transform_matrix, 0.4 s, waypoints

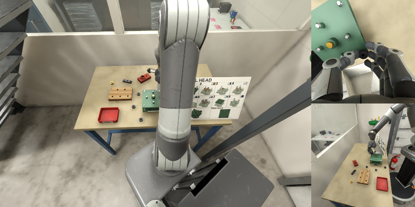R 458 -274 124, 0 -1 -100, 50 -86 1, 22, tips 0 -23 175, 30 14 176, 0 23 178, -30 15 176. Base. Head -36 55. Camera -1 115 795, 46 -34 -82, -59 -81 0
matrix: 0.863 0.505 0.001 0.458 0.505 -0.863 -0.006 -0.274 -0.003 0.006 -1.000 0.124; gripper: 0.022; thumb: 0.000 -0.023 0.175; index: 0.030 0.014 0.176; middle: 0.000 0.023 0.178; ring: -0.030 0.015 0.176
base: 0.000 0.000 0.000
head: -0.629 0.960

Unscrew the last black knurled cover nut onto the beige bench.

matrix: 0.185 0.983 -0.003 0.457 0.983 -0.185 -0.001 -0.276 -0.002 -0.003 -1.000 0.124; gripper: 0.008; thumb: 0.000 -0.014 0.172; middle: 0.000 0.013 0.175
